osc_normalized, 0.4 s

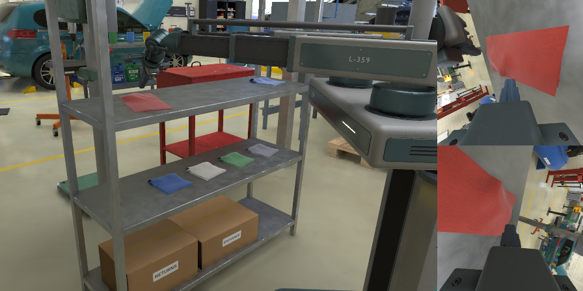R 768 -491 1039, 58 -45 -68, 53 -42 73, 0. L 749 -339 1038, 39 -61 -68, -36 58 -73, 0. Camera 447 947 1280, 1 -94 -34, -100 -2 3

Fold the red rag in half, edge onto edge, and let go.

[-0.026, -0.112, 0.001, 0.003, 0.004, 0.593, 1.00, -0.201, -0.098, 0.016, -0.017, 0.001, 0.649, 0.99]
